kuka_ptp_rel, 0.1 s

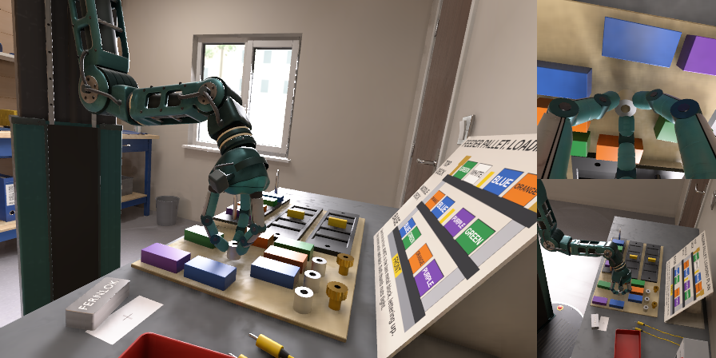R joints -22 5 92 -15 -60 -157, 459 127 43, 0 0 -100, -100 -4 0, 18, tips 0 -18 152, 14 8 152, -15 9 152. Torso joints 827. Base. Camera 799 -158 235, -69 71 -17, 70 71 10

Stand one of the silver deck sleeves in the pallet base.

PTP_REL {A1 -2.60, A2 -0.17, A3 1.85, A4 -1.49, A5 -2.32, A6 2.24}
GRIP(3.5)
SET_index({index_x 1.0, index_y 0.5, index_z 0.5})
SET_middle({middle_x -1.0, middle_y 0.5, middle_z 0.5})
